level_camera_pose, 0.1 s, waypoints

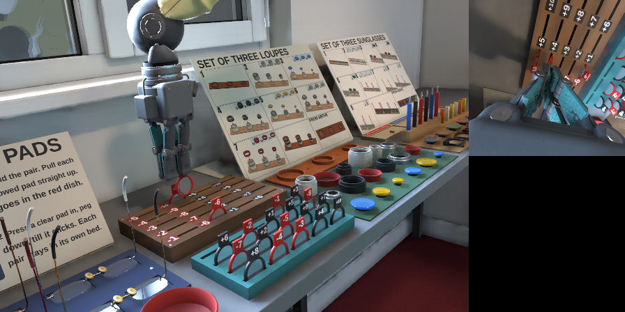R -120 218 668, 0 100 0, 70 0 -71, 3. Camera 294, -2 30 96, 100 8 0
R470554417500600500570500429003

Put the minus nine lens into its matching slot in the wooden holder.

R470559417499600500570501429000
